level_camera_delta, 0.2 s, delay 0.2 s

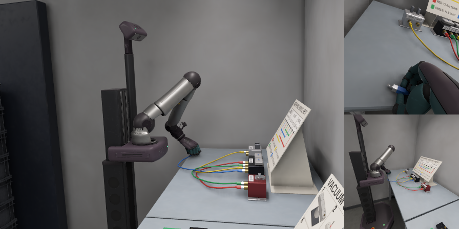R 115 514 1904, 18 95 25, 81 0 -59, 7, tips 17 28 106, 19 57 108, 6 44 74, -10 40 66, -21 39 59. Base. Camera 510, -1 13 99, 100 5 0

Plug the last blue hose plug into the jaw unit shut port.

R499500501500500500493t502521491i504483488m500500497r500500498l500500498 B500500500
